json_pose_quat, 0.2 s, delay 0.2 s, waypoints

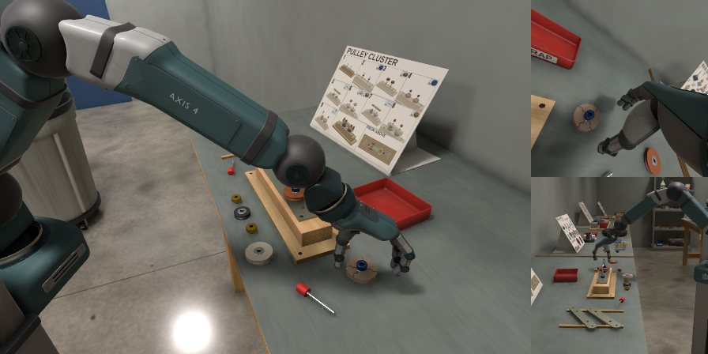R 127 -653 65, 0 0 -100, 8 -100 0, 78, tips 15 0 124, 21 93 126, 4 93 125. Base. Camera -323 -593 505, 84 20 -51, 19 -98 -7
{"arm": {"position": [0.127, -0.653, 0.065], "rotation": [0.001, 0.999, 0.038, 0.001], "gripper": 0.078, "thumb": [0.015, 0.000, 0.124], "index": [0.021, 0.093, 0.126], "middle": [0.004, 0.093, 0.125]}, "base": [0.000, 0.000, 0.000]}

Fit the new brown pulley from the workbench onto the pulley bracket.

{"arm": {"position": [0.055, -0.664, 0.070], "rotation": [0.001, 1.000, 0.008, 0.001]}, "base": [0.000, 0.000, 0.001]}
